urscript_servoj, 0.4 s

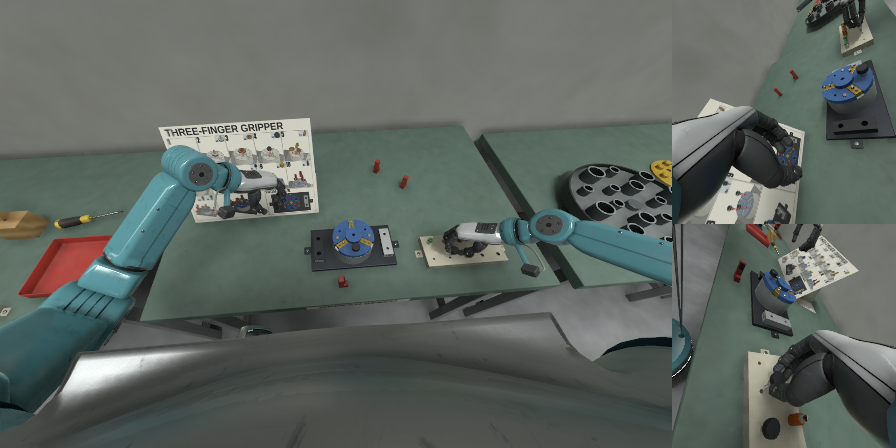R joints 9 76 -43 101 102 -31 -55, 342 -367 74, 0 0 -100, 61 80 0, 14, tips 15 33 124, 24 63 126, 7 62 125. L joints 31 29 -31 104 49 -75 -12, 466 139 171, 0 0 -100, -64 76 0, 30, tips 15 -24 124, 24 -70 125, 6 -69 125. Torso joints 459. Base. Camera 96 -5 651, 53 -4 -85, -8 -100 0
servoj([0.1649, 1.3260, -0.7524, 1.7573, 1.7775, -0.5344, -0.9648]) # right
rq_move(218) # right
set_thumb([0.015, 0.033, 0.124]) # right
set_index([0.024, 0.063, 0.126]) # right
set_middle([0.007, 0.062, 0.125]) # right
servoj([0.5378, 0.5087, -0.5481, 1.8148, 0.8619, -1.3109, -0.2164]) # left
rq_move(175) # left
set_thumb([0.015, -0.024, 0.124]) # left
set_index([0.024, -0.070, 0.125]) # left
set_middle([0.006, -0.069, 0.125]) # left
set_torso([0.459])
set_base([0.000, 0.000, 0.0000])

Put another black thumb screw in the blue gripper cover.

servoj([0.2833, 1.2222, -0.7508, 1.7364, 1.7351, -0.7640, -1.1220]) # right
rq_move(255) # right
set_thumb([0.016, 0.046, 0.120]) # right
set_index([0.023, 0.056, 0.124]) # right
set_middle([0.006, 0.056, 0.123]) # right
set_middle([0.006, -0.070, 0.125]) # left
